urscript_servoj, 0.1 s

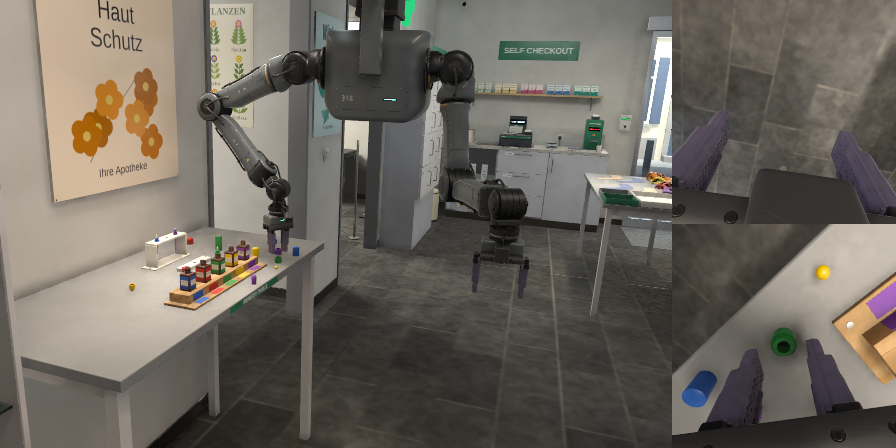R joints -4 71 -81 120 -8 -48 -143, 61 -310 930, 0 0 -100, 83 -56 0, 40. L joints 11 4 22 87 -1 -98 -22, 465 420 1026, 0 0 -100, 0 -100 0, 94. Torso joints 696. Base. Camera 1745 386 1473, -93 -27 -24, -29 96 3
servoj([-0.0626, 1.2470, -1.4109, 2.0919, -0.1374, -0.8424, -2.4900]) # right
rq_move(145) # right
servoj([0.1840, 0.0730, 0.3857, 1.5204, -0.0167, -1.7182, -0.3756]) # left
rq_move(0) # left
set_torso([0.696])
set_base([0.000, 0.000, 0.0000])

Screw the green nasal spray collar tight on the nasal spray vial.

servoj([-0.0608, 1.2153, -1.4119, 2.0450, -0.1340, -0.8275, -2.4981]) # right
set_base([0.000, 0.000, -0.0002])
